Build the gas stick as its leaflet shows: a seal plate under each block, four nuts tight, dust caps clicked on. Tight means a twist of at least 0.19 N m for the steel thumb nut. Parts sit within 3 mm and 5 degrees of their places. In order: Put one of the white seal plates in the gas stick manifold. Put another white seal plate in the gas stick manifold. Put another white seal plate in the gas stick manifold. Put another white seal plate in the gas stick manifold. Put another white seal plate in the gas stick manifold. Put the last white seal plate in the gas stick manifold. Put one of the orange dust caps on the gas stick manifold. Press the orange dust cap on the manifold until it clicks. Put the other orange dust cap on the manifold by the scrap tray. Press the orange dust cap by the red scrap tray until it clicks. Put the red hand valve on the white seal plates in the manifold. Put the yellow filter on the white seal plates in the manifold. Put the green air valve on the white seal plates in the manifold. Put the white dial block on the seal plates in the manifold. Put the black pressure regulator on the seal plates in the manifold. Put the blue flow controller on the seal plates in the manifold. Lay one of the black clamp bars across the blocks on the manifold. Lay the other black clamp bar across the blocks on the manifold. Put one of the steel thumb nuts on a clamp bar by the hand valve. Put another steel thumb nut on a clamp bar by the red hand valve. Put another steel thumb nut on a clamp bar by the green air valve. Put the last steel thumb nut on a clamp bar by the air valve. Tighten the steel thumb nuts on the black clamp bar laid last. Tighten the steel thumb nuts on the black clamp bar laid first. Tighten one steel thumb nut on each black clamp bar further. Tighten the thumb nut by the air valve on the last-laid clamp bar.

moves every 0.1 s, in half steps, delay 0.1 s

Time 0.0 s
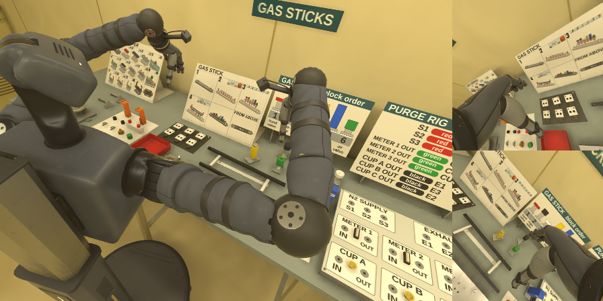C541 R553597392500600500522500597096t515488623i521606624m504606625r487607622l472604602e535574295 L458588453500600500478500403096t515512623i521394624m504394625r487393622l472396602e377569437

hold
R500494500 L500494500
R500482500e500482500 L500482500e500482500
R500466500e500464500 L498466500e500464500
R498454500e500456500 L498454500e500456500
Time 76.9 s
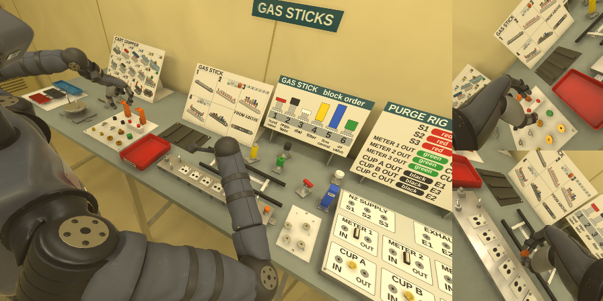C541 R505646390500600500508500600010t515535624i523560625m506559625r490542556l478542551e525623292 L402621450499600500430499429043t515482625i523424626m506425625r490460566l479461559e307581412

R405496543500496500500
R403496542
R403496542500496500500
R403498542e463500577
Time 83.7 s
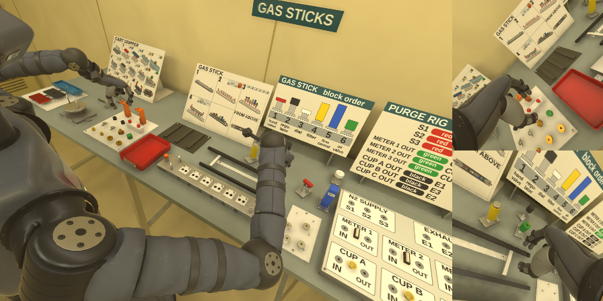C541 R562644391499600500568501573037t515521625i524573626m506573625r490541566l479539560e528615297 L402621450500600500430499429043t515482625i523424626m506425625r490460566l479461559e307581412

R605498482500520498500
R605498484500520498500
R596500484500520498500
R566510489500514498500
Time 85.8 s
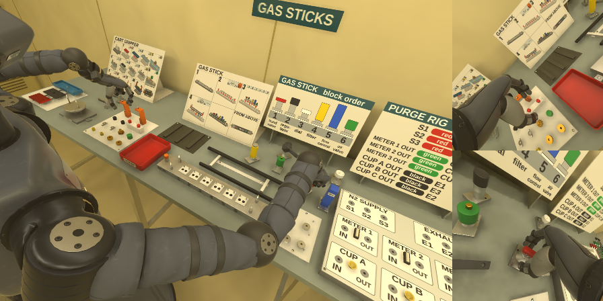C541 R592659386500600500582500558035t515522625i524572626m506572625r490541566l479539560e526615305 L402621450500600500430499429043t515482625i523424626m506425625r490460566l479461559e307581412

Rt500504499i499497499m500498499
Rt501511496i498497498m500498497r500500499l500501498
Rt502522491i498492496m500493495r500500497l501500497
R500494500t502523492i498490496m500491496l501500497
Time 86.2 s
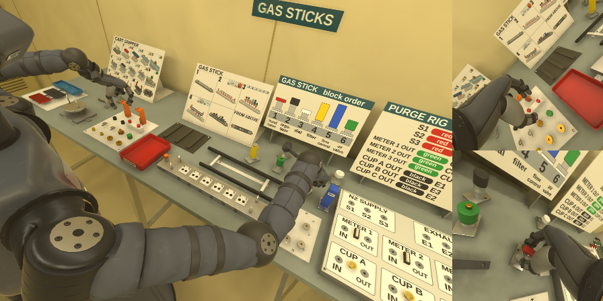C541 R592659386500600500582500558020t515530624i523564625m506565625r490541565l478539559e526615305 L402621450500600500430499429043t515482625i523424626m506425625r490460566l479461559e307581412

R498472500500498500500t502516495i499491497m500492497r500500497l501501497
R491450502t501515495r500500497l501501497
R468442505500496500500t502518494i499490497m499491497e511484480
R441450506500494500500t502521492i498489496m499490496r500500497l500500498
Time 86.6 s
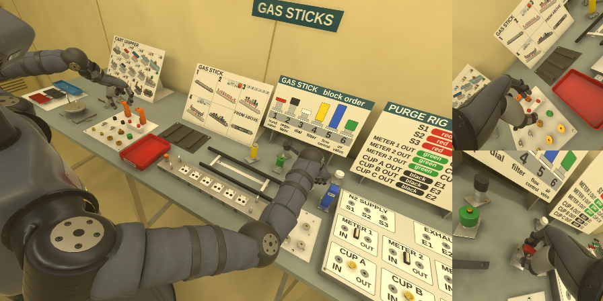C541 R590652386500600500581500559018t515531624i524564625m506565624r490541561l479540555e528612303 L402621450499600500430499429043t515482625i523424626m506425625r490460566l479461559e307581412

R415468510500492500500t503523491i498488496m499488496l500500498
R396488512500490500500m500489495r500501497l500500498
R388498514500490502500t503525491i498486496m500487495l500501498
R388496514500490502500
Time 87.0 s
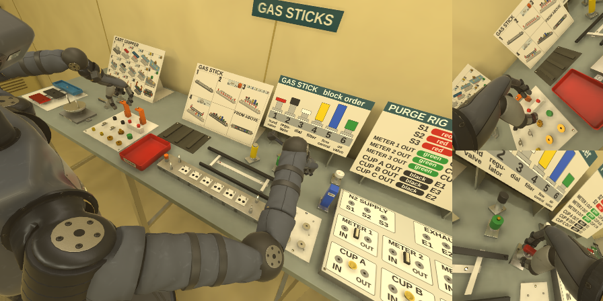C541 R571647388501600500577499564018t515532624i524564625m506565625r490541558l479540553e528616297 L402621450499600500430499429043t515482625i523424626m506425625r490460566l479461559e307581412

R387496516500488502500r499501498
R387496516500488500500
R387498516500488502500t502525490i498486495r499501499l500501499e492512506
R387496516500488502500e492510515
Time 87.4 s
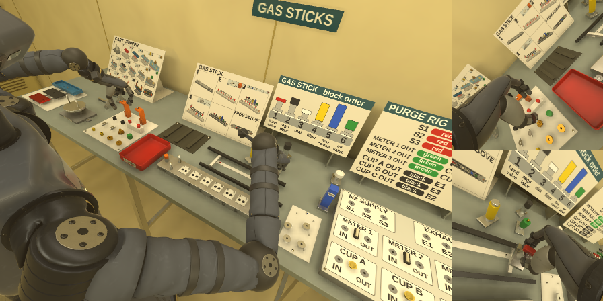C541 R550646391501600501572499569017t515532624i524563625m506565625r490542556l479541552e526620296 L402621450499600500430499429043t515482625i523424626m506425625r490460566l479461559e307581412

R389496514500490502500e489514520
R389496514498490501500e487514528
R389494516498488500500e486514534
R389496514500488500500e482514539
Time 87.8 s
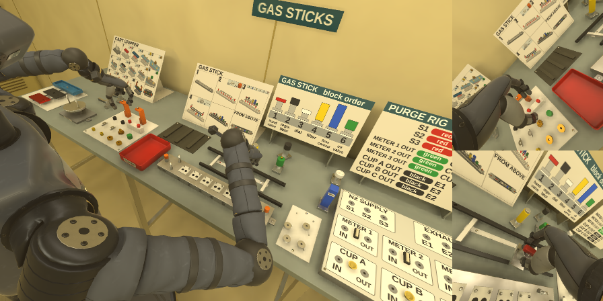C541 R526646394500600500566500575017t515532624i525563625m506565625r490542556l478542551e524623300 L402621450499600500430499429043t515482625i523424626m506425625r490460566l479461559e307581412

R389496514500490502500e479514542
R389496514500490502500
R389496514500488500500
R389496514500488500500
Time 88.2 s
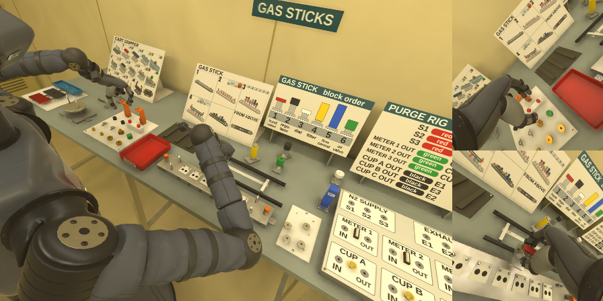C541 R498645398500600500559500581017t515532624i525563625m506565625r490542556l478542551e518627312 L402621450499600500430499429043t515482625i523424626m506425625r490460566l479461559e307581412

R389496514500488500500
R398496514500490500500e472494557
R426504509500494502500e489480538
R460514505500496502500e495488519
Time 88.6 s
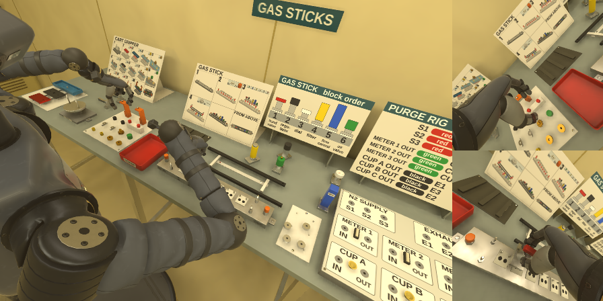C541 R475645401500600501552499585017t515532624i525563625m506565625r490542556l478542551e512626323 L402621450500600500430499429043t515482625i523424626m506425625r490460566l479461559e307581412

R485512501
R496502499
hold
R500498500
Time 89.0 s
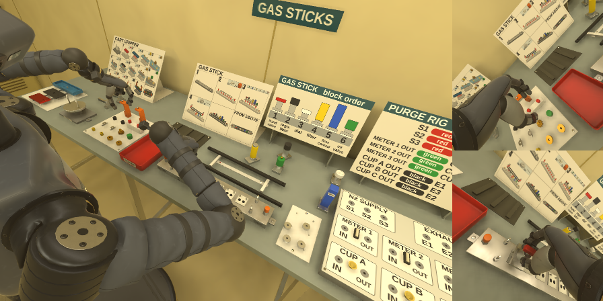C541 R472647401500600500551500586017t515532624i525563625m506565625r490542556l478542551e511626324 L402621450499600500430499429043t515482625i523424626m506425625r490460566l479461559e307581412

R500500500
R497504497500502498500
R493508494500504498500
R495510497
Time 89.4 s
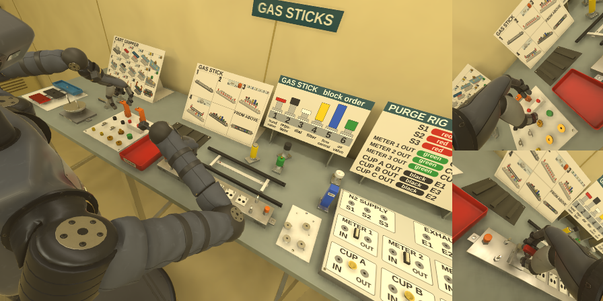C541 R472648401500600500552500585017t515532624i525563625m506565625r490542556l478542551e511627324 L402621450500600500430499429043t515482625i523424626m506425625r490460566l479461559e307581412

R498512500
R500512500
R500510498
R500506498
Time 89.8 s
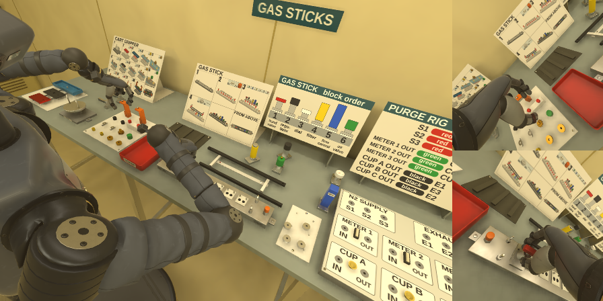C541 R471651401500600500553500585017t515532624i525563625m506565625r490542556l478542551e510628323 L402621450500600500430499429043t515482625i523424626m506425625r490460566l479461559e307581412

hold
hold
R500500500t503519494i498490497m500490496
Rt501507498i499497499m500496499
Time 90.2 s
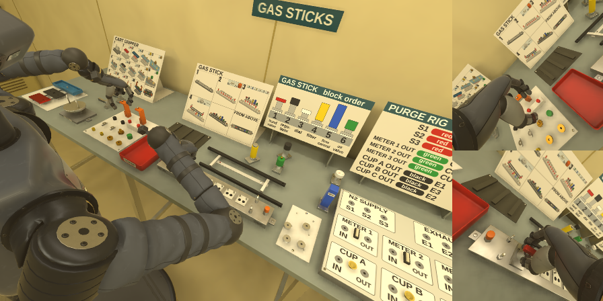C541 R471651401500600500553499585017t515532624i525563625m506565625r490542556l478542551e510629323 L402621450500600500430499429043t515482625i523424626m506425625r490460566l479461559e307581412

Rt500499500i500501500m500501500
Rt500498500i500502500m500502500
Rt500497500i500503500m500503500
Rt500497500i500504500m500504500
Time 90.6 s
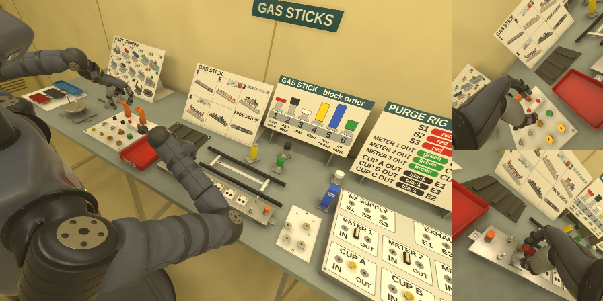C541 R471651401500600500553499585022t515529624i525565625m506567625r490542556l478542551e510629323 L402621450500600500430499429043t515482625i523424626m506425625r490460566l479461559e307581412

Rt500495500i500505500m500505500r500500503l500498504
Ri499503500m500502500r500499504l500499503
Rm500499500r500500505l501498506
Rr500500504l500500503
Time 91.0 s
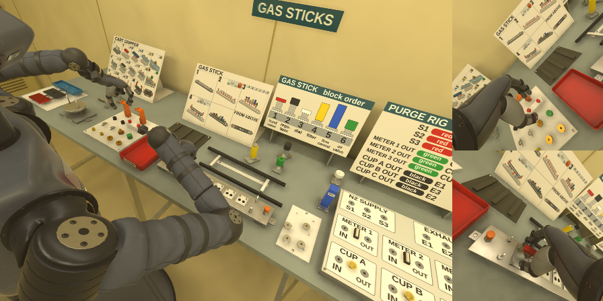C541 R471651401500600500553499585031t514524624i524569625m506571625r490542560l478540555e510629323 L402621450500600500430499429043t515482625i523424626m506425625r490460566l479461559e307581412

R500496500m500499500r500500504l500500503
R500474500r500500502l500500502e505480512
R502450500t501495500i500505500m500505500r500500502e520448519
R517436506500502500500e533424518
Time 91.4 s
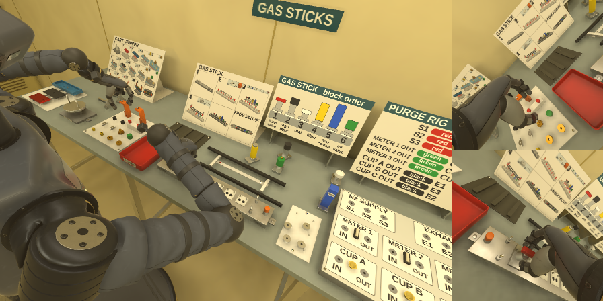C541 R471646401500600501553499585032t515523624i524570625m506571625r490542564l478540558e512623325 L402621450500600500430499429043t515482625i523424626m506425625r490460566l479461559e307581412

R536438513500504500500l501500501e531430510
R564460524500506500500r500499501e524456496
R589484532500508500500e523476481
R603496535500510500500l500499501
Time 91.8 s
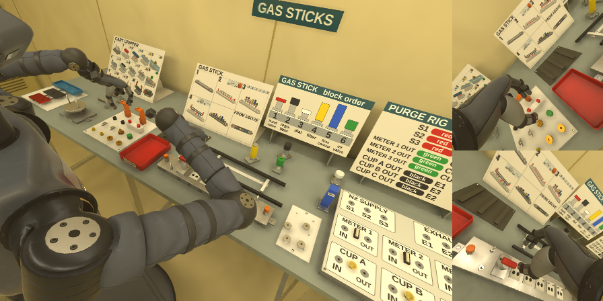C541 R484637406501600500557499582040t515519624i524574625m506574625r490541565l479540559e518612324 L402621450500600500430499429043t515482625i523424626m506425625r490460566l479461559e307581412

R602498537500508500500r500499501
R602498539500508500500
R602498537500510500500
R602498537502510500500
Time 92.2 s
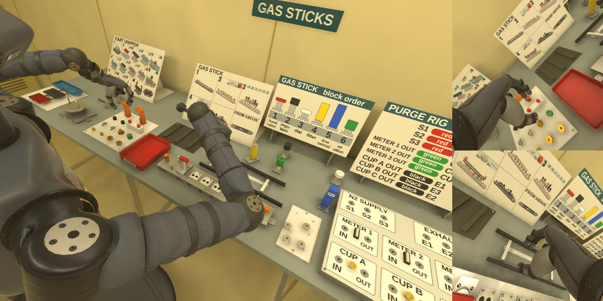C541 R507637414500600499562501578040t515519624i524574625m506574625r490540566l478539560e521610322 L402621450500600500430499429043t515482625i523424626m506425625r490460566l479461559e307581412

R602500537502510499500
R602500537500508498500e498478516
R600498539500508498500e495474521
R598498538502510499500e491472529
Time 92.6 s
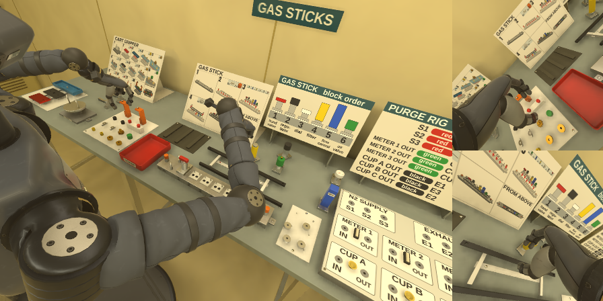C541 R529636423500600499567501574040t515519624i524574625m506574625r490540566l478539560e520605326 L402621450500600500430499429043t515482625i523424626m506425625r490460566l479461559e307581412

R592500535502508500500
R566510524500506498500
R534520512
R511516507
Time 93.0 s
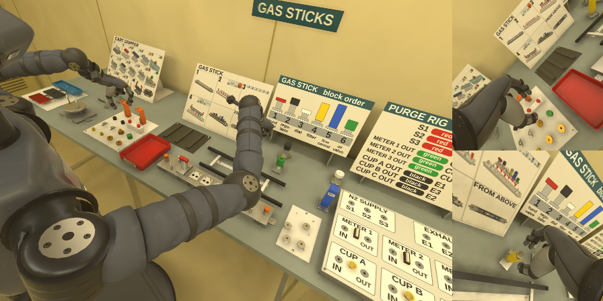C541 R543638428500600499571501571040t515519624i524574625m506574625r490540566l478539560e517602331 L402621450499600500430499429043t515482625i523424626m506425625r490460566l479461559e307581412

hold
hold
hold
R500522500
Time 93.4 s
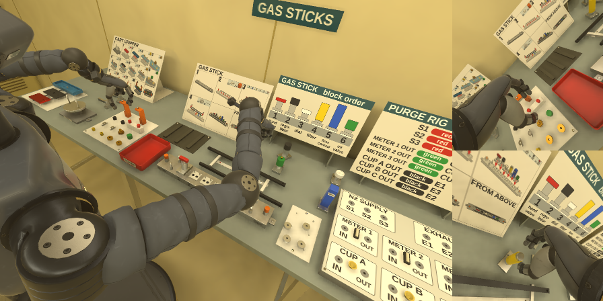C541 R544639428501600500571500571040t515519624i524574625m506574625r490540566l478539560e517602331 L402621450500600500430499429043t515482625i523424626m506425625r490460566l479461559e307581412

R498544500
R498550500
R498542500
R499526498
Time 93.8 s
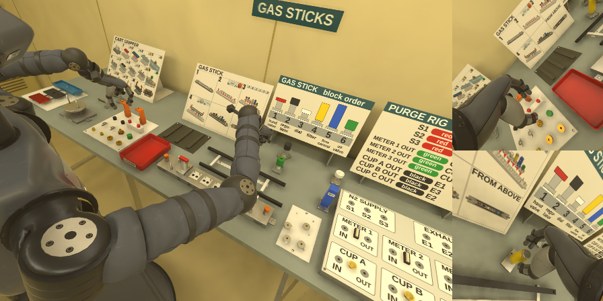C541 R544649428501600500571500571040t515519624i524574625m506574625r490540566l478539560e516607331 L402621450500600500430499429043t515482625i523424626m506425625r490460566l479461559e307581412

hold
hold
Rt500504500i500496500m500496500
Rt500512500i500488500m500488500
hold
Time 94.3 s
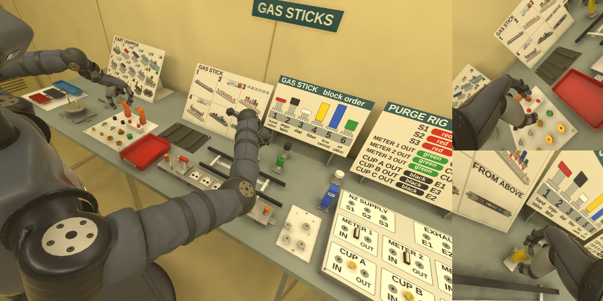C541 R543650428501600500571500571036t515521624i524572625m506572625r490540566l478539560e516608331 L402621450500600500430499429043t515482625i523424626m506425625r490460566l479461559e307581412

Rt500510500m500493500
Rt500504499i499499499m500499499r500500499l501500499
Rt501514495i499495498m500495497r500500497l501501498
Rt502524491i498489496m500490495l501500497
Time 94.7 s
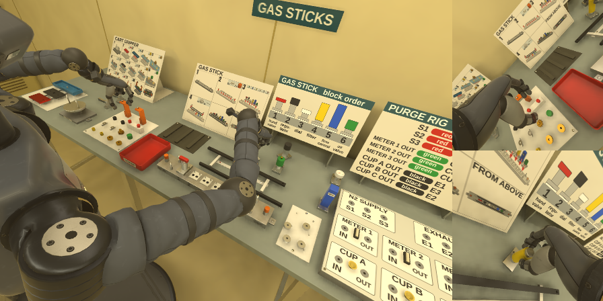C541 R543650428501600500571500571022t515528624i524565625m506565625r490540565l479539559e516608331 L402621450500600500430499429043t515482625i523424626m506425625r490460566l479461559e307581412

Rt502525491m500489495r500500497l501500497
R500496500t502525491i498486496m500486495r500500497l501500497
R498478500
R497456497r500500497l500500498
R487444485502496500500t502526490l500500498
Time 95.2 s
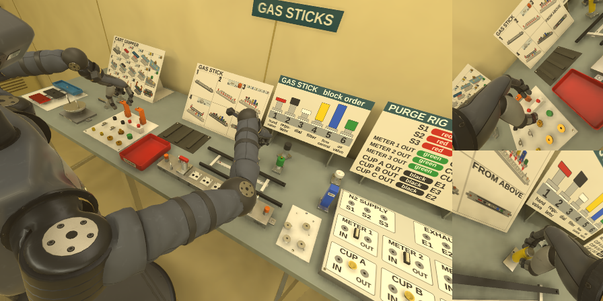C541 R543647428501600500571500571020t515529624i524564625m507564625r490540561l479539555e517606330 L402621450499600500430499429043t515482625i523424626m506425625r490460566l479461559e307581412

R473446467500490502500m499487494r500501497l500500498
R458464444500484502500e535504443
R445480431500478500500r500501498l500501498e538510427
R438492423500476500500
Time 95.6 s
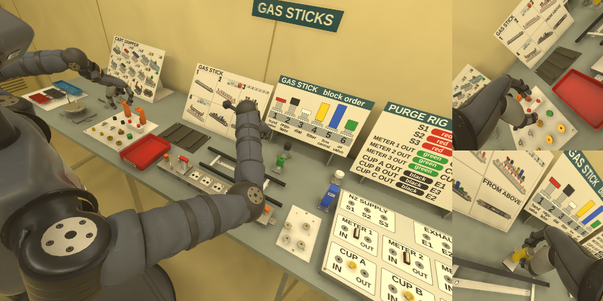C541 R536638419500600500564500577020t515530624i524564625m506564625r490541558l479539553e524606319 L402621450500600499430499429043t515482625i523424626m506425625r490460566l479461559e307581412

R437494423500476502500
R437496423498476501500r500501499l500501499
R437494423498476501500
R437494423500476502500
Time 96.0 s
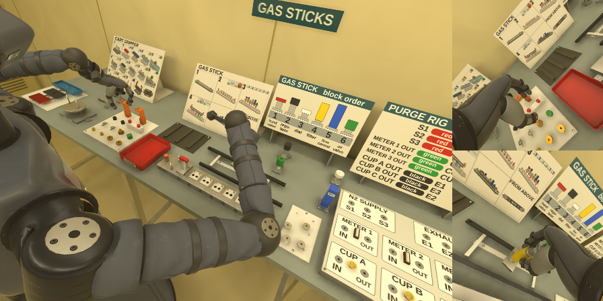C541 R525637405501600501551499586020t515530624i524564625m506564625r490541557l478540552e528609307 L402621450500600499430499429043t515482625i523424626m506425625r490460566l479461559e307581412

R437494421500474502500r499501499l500501500e515498432
R438494423498476501500
R443496430498478501500
R460506453498484501500
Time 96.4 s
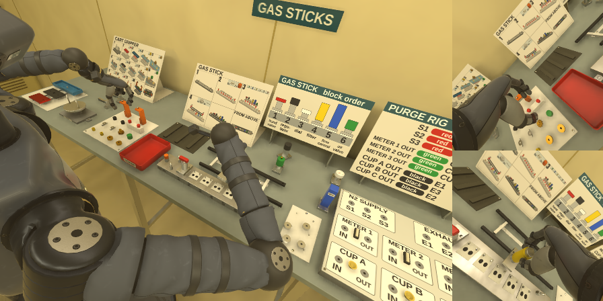C541 R510636386500600500533499594020t515530624i524564625m506564625r490542556l478542551e531610290 L402621450500600499430499429043t515482625i523424626m506425625r490460566l479461559e307581412

R479514474500492502500
R492512490500496502500
hold
hold
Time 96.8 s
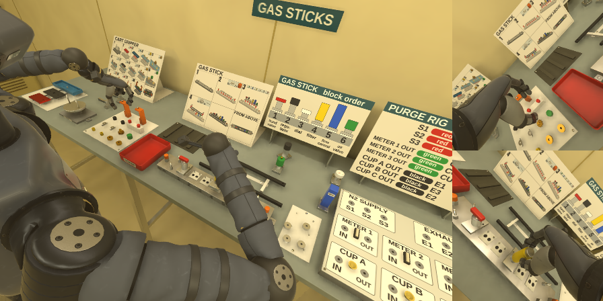C541 R505638381500600500527500596020t515530624i524564625m506564625r489542556l478542551e531611286 L402621450500600500430499429043t515482625i523424626m506425625r490460566l479461559e307581412

hold
R499508498
R497516495502502499500
R499520496
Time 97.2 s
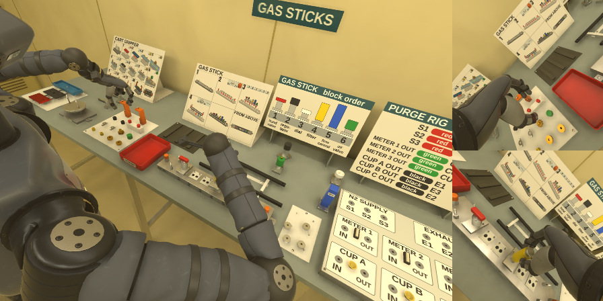C541 R505639381500600500527500596020t515530624i524564625m506564625r489542556l478542551e531612285 L402621450500600500430499429043t515482625i523424626m506425625r490460566l479461559e307581412

R500516498
R500510500
hold
hold
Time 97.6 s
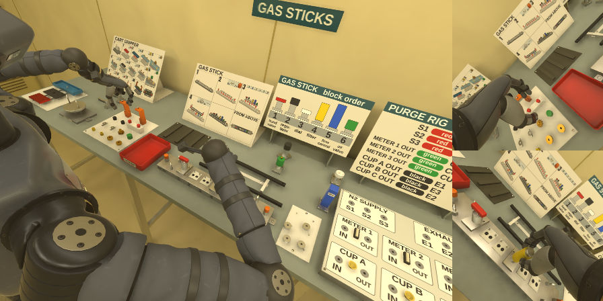C541 R505642381500600501528499596020t515530624i524564625m506564625r489542556l478542551e530614285 L402621450500600500430499429043t515482625i523424626m506425625r490460566l479461559e307581412

R500502500t502520494i499490497m499490496
Rt501507498i499497499m500496499
Rt500499500i500501500m500501500
Rt500498500i500502500m501502500
Rt500497500i500503500m500503500
Rt500496500i500504500m500504500
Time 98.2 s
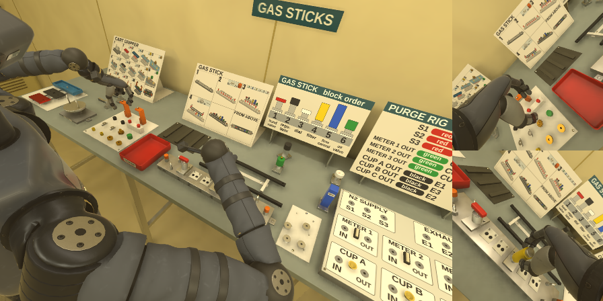C541 R505642381500600501528499596025t515527624i524566625m506567625r489542556l478542551e530614285 L402621450500600500430499429043t515482625i523424626m506425625r490460566l479461559e307581412

Rt500495500i500505500m500505500r500500503l501498502
Rt500497500r500499504l500499503
Rm500502500r501498507l501498505
Rr500500504l500499503
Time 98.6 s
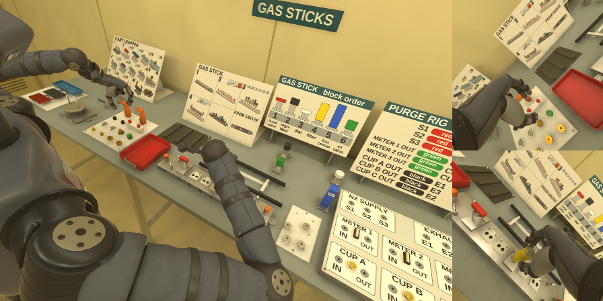C541 R505643381500600501528499596034t515523624i524571625m506572625r490541560l478540554e530614285 L402621450500600500430499429043t515482625i523424626m506425625r490460566l479461559e307581412

R500496500r500500504l501498503
R500478498r500500502l501499503
R500456500r500500502
R500434500r500500502
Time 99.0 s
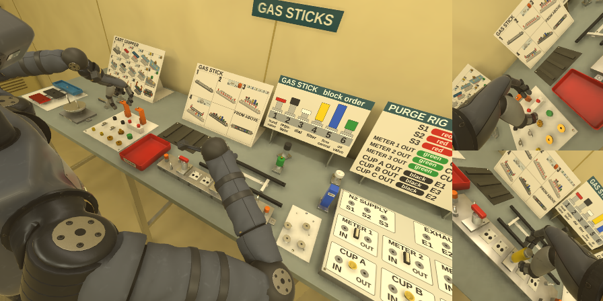C541 R505639380500600501528499596034t515522624i524571625m506572625r490541564l479538558e530613285 L402621450500600500430499429043t515482625i523424626m506425625r490460566l479461559e307581412

R500422500l500500501
R500432500r500499501
R500452500r500499501
R500476500l500501501
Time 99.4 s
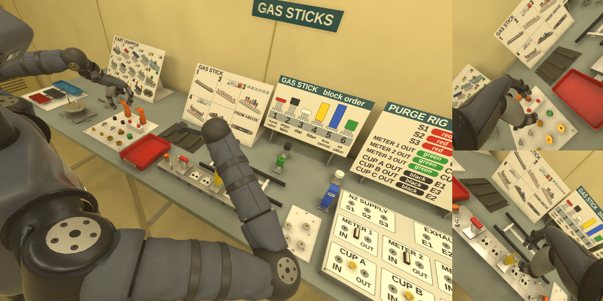C541 R505624381500600501528499596034t515522624i524571625m506572625r490540566l479538559e532605289 L402621450500600500430499429043t515482625i523424626m506425625r490460566l479461559e307581412

hold
hold
hold
B497500494
B493500483
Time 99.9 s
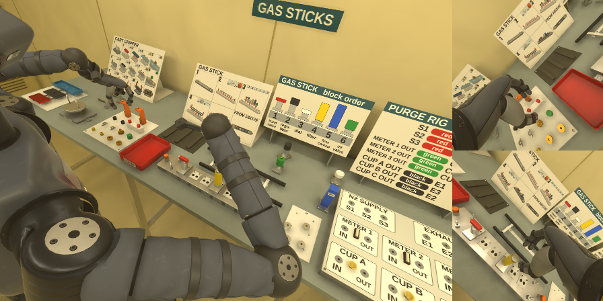C541 R505623381500600501528499596034t515522624i524571625m506572625r490540566l478539560e532605290 L402621450500600500430499429043t515482625i523424626m506425625r490460566l479461559e307581412

B488500470
R501498494 L501498496 B484501458
R501498494 B480501448
R501498496 B476501440
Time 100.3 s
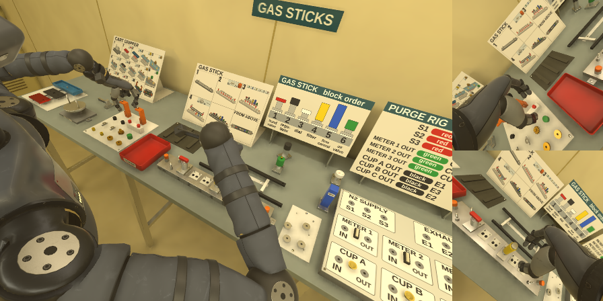C541 R508623365500600501538499593034t515522624i524571625m506572625r490540566l478539560e524605268 L412621445500600500423499437043t515482625i523424626m506425625r490460566l479461559e315581418

L500498498 B473502433
B471502427
L500498498500502498500 B470502425
B469502425
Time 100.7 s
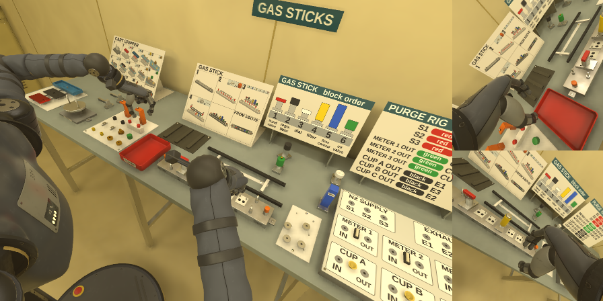C541 R508623334501600501556499583034t515522624i524571625m506572625r490540566l478539560e502605235 L431621432500600500411499454043t515482625i523424626m506425625r490460566l479461559e331581426

R498500500 L500502500500500500500 B470502425
B471502428
B473502433
L500500502 B476502440
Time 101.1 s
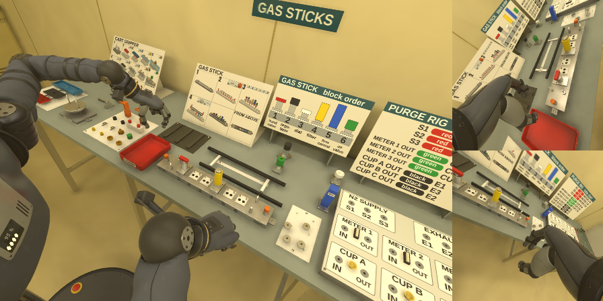C541 R500623301501600501573499568034t515522624i524571625m506572625r490540566l478539560e473605206 L447621413500600500403500476043t515482625i523424626m506425625r490460566l479461559e349581431

B479501449
R501500502 L500500502 B483501459
B488501469
L500500502 B493501481
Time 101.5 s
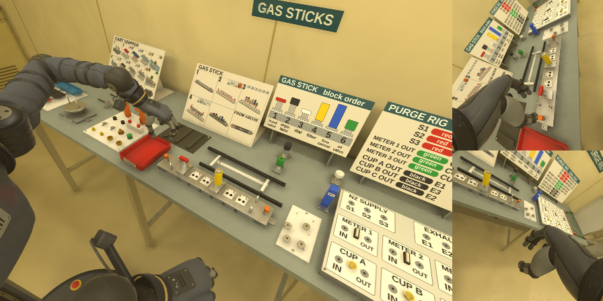C541 R491623281501600501583499556034t515522624i524571625m506572625r490540566l478539560e453605192 L455621400500600500400500490043t515482625i523424626m506425625r490460566l479461559e359581431

R503502503
L501502504 B506500499
R501500502500500500500 B517500500
L504502501 B528500499
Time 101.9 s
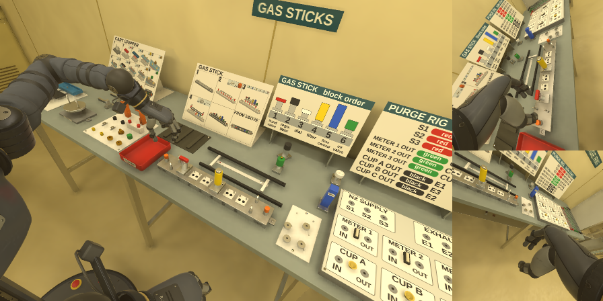C541 R491623279501600501584498555034t515522624i524571625m506572625r490540566l478539560e455605192 L457621399500600500400500492043t515482625i523424626m506425625r490460566l479461559e362581431

R508504500 B537500498
B546500496
B554500497
B560500498
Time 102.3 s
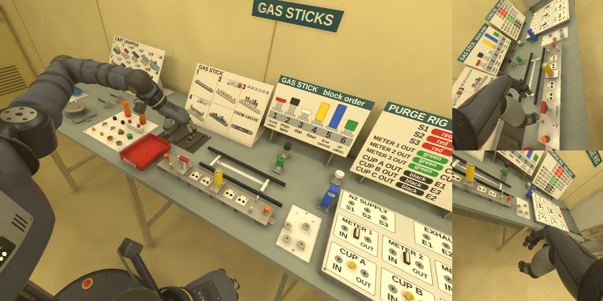C541 R509623280501600501584498555034t515522624i524571625m506572625r490540566l478539560e474605193 L475621400500600500400500493043t515482625i523424626m506425625r490460566l479461559e382581433

B563500498
B566500498
B567500498
B565500499
